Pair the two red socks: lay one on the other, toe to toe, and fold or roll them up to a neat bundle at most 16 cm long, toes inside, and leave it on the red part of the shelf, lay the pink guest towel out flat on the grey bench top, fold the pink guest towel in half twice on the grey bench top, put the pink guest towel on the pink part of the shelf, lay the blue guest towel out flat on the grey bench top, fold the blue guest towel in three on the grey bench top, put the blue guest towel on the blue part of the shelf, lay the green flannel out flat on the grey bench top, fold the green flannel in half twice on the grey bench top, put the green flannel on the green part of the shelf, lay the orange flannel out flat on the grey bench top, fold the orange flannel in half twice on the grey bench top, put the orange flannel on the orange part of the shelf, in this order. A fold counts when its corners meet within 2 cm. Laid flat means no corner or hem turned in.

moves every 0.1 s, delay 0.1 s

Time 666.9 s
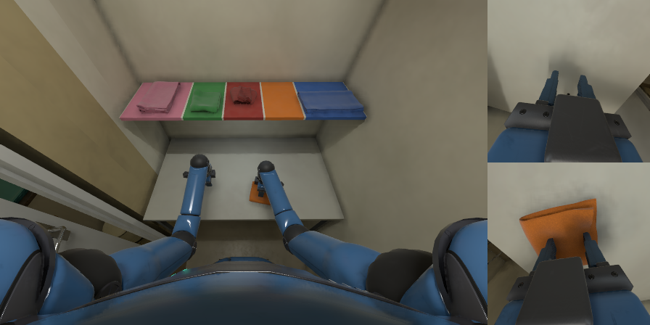C554 R525717355500600500529500596055e544650278 L452701364500599517502517402040e446652275 E500554

R503504490499515500500
R504504490499516500500
R504504490499516500500
R504504490499516500500
R504504489499516500500
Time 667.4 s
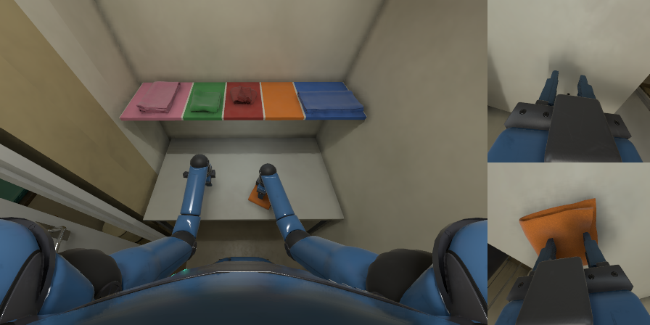C554 R526717352500600500555500583055e545652274 L452701364500599517502517402040e446652275 E500554

R503504489499516500500
R503503490499516500500
R504503490499515500500
R505504489499515500500
R505503489499516500500
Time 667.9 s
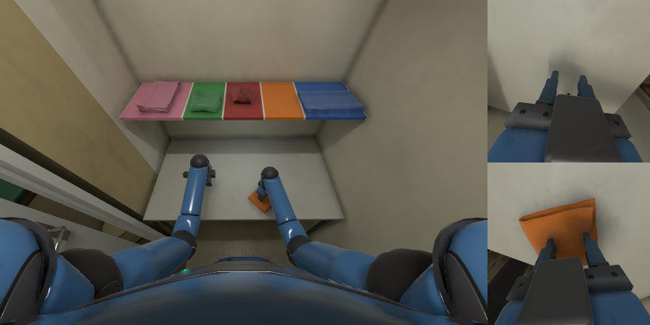C554 R528717347500600500577500564055e547653269 L452701364500599517502517402040e446652275 E500554

R504503489499516500500
R504503489499516500500
R504504489499516500500
R505504488499516500500
R505503488499516500500
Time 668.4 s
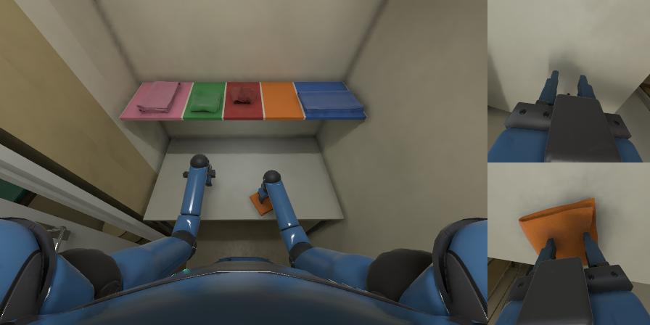C554 R530717342500600500592500538055e548654264 L452701364500599517502517402040e446652275 E500554

R505503487499515500500
R504503486499515500500
R504503486499516500500
R504504484499515500500
R504504482499514500500
